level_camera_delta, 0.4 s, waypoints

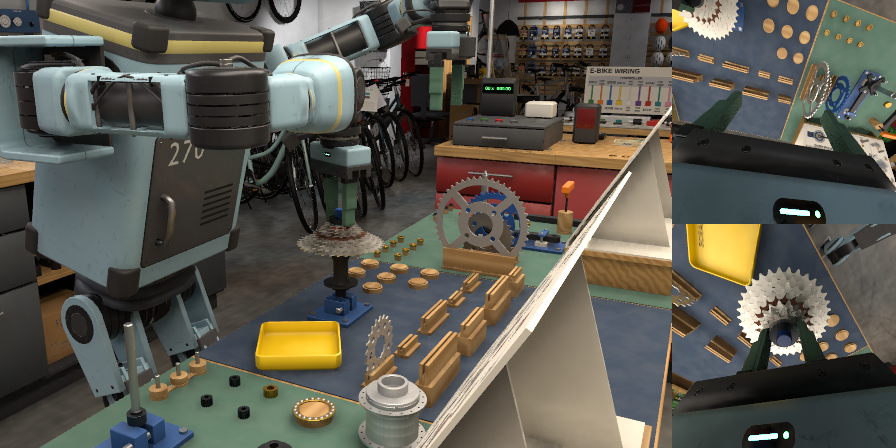R 6 272 1071, 0 100 1, -56 0 83, 38. L 201 93 1209, 0 100 0, 45 0 89, 110. Camera 451, 0 26 97, 100 0 0

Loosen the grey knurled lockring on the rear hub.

R500500500500500500520
